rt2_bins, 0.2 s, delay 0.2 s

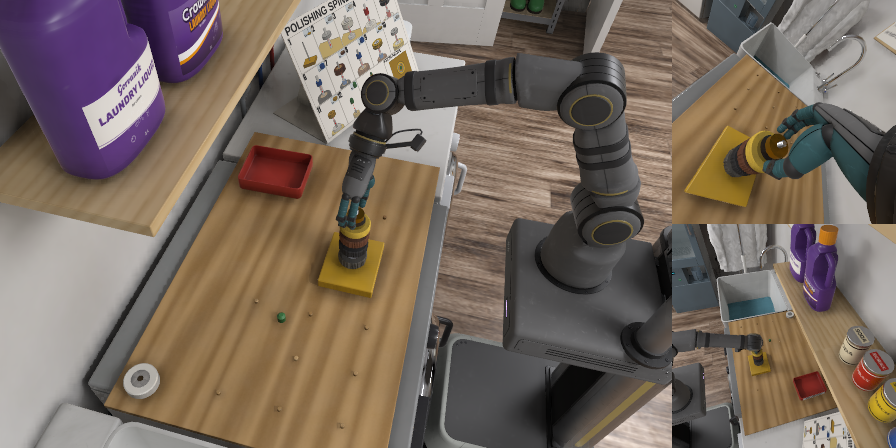R 493 93 181, 0 -1 -100, 27 96 -1, 43, tips 11 12 104, 20 67 105, 5 67 105. Base. Camera 400 723 902, 13 -63 -76, -97 -23 3

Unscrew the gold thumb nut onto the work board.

0 127 128 128 128 127 69 118 128 128 128 128 128 128 128 128 128 128 128 128
